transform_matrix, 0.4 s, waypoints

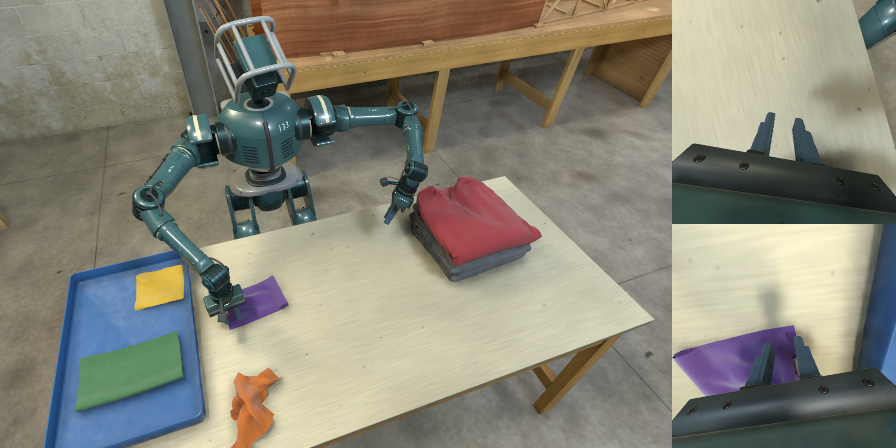R 555 -247 838, -1 4 -100, 11 -99 -4, 29. L 384 356 927, 0 -42 -91, -87 45 -21, 26. Base. Camera 1324 -170 1938, -67 24 -70, 33 94 0
right matrix: 0.994 0.108 -0.006 0.555 0.108 -0.993 0.040 -0.247 -0.002 -0.040 -0.999 0.838; gripper: 0.029
left matrix: -0.499 -0.866 0.003 0.384 -0.787 0.452 -0.419 0.356 0.362 -0.211 -0.908 0.927; gripper: 0.026
base: 0.000 0.000 0.000

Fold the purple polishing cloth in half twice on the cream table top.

right matrix: 0.994 0.108 -0.006 0.555 0.108 -0.993 0.040 -0.247 -0.002 -0.040 -0.999 0.818
